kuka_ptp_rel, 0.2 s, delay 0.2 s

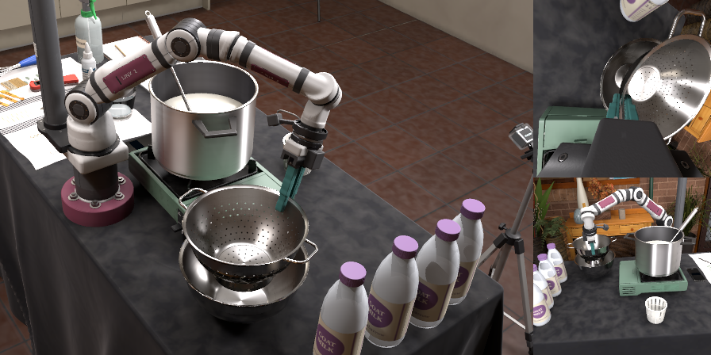R joints 56 45 61 -50 100 -3, 202 -437 208, -35 -7 -94, -92 -17 35, 8. Camera -521 -1207 1044, 53 61 -59, 79 -61 7

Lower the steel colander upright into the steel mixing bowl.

PTP_REL {A1 -0.06, A2 1.47, A3 1.83, A4 1.18, A5 -3.93, A6 2.79}
GRIP(0.0)
